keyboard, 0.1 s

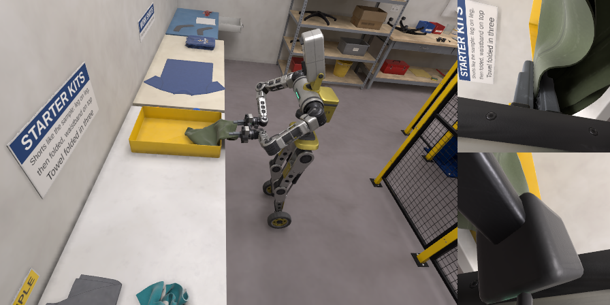R 156 1058 1426, -99 6 -16, -6 -100 0, 3. L 126 1070 1308, -100 7 -5, 7 100 0, 4. Base. Camera 2010, 7 68 73, 99 -11 0

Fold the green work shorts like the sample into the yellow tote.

R> d2 f7 w1 j1 x1 L> d1 f3
